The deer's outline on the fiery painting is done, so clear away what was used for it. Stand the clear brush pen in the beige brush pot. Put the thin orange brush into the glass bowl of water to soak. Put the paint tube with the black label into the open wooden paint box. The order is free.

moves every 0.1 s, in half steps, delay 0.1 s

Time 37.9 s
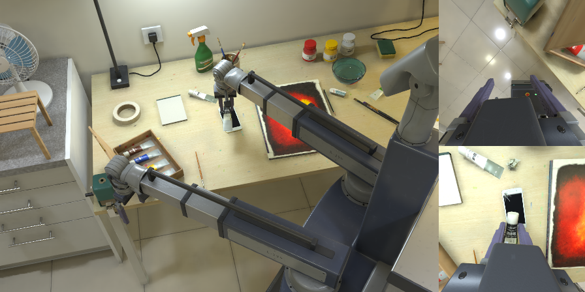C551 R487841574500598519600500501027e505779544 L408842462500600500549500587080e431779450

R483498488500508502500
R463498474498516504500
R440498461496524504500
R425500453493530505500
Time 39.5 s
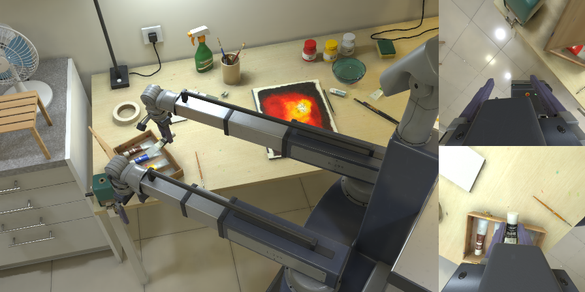C551 R429842539506600507565501424027e450779525 L408842462500600500549500587080e431779450

R444496465498526500500
R461496475500520500500
R481496488500510500500
hold
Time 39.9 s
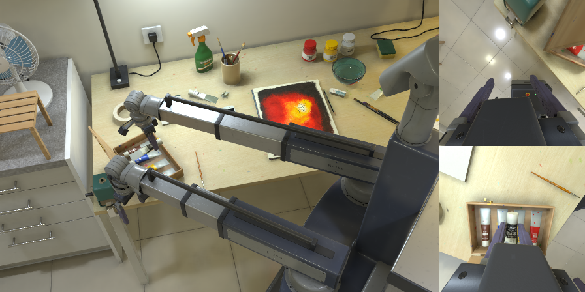C551 R418842532508600505552501414027e438779520 L408842462500600500549500587080e431779450

hold
hold
R502500500 L502502500
R502514500e498516500 L502514500e500516500
R502532500e498534500 L502532500e500534500
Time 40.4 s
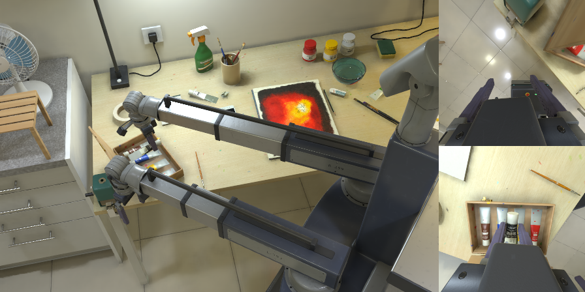C551 R418842532508600505551500414027e437780519 L408843462500600500549500587080e431780450

R500548500e500546500 L500548500e500546500
R500558500e500550500 L500558500e500550500
R500558498e500550500 L500560500e500550500
R502558498e502550500 L502558500e500550500
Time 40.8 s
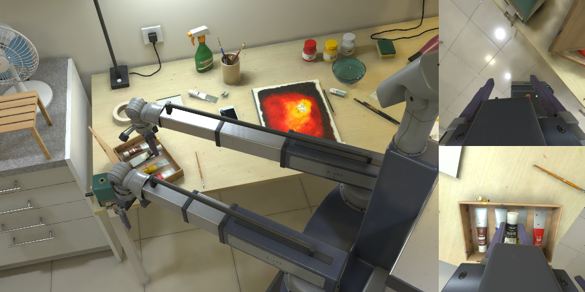C551 R418851532507600505551500414027e437787520 L408852462500600500549500587080e431787450

R502552500e500550500 L502552500e500550500
R502538500e498540500 L502538500e500540500
hold
hold
